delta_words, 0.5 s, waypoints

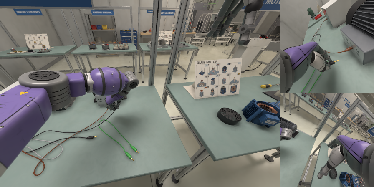R 217 33 278, 0 100 0, 5 0 100, 96, tips 15 -12 123, 21 106 124, 4 106 125, -13 107 122. L -156 431 398, -1 100 5, 97 0 24, 6, tips 14 -35 125, 25 -55 126, 6 -56 125, -10 -43 56. Base. Camera 520, 0 63 78, 100 0 0

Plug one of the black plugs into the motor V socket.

L left 9 down 27 away 46 tipnear 1 ccw 5 close 6t503481493i497511496m499508496r500500500 B500500500
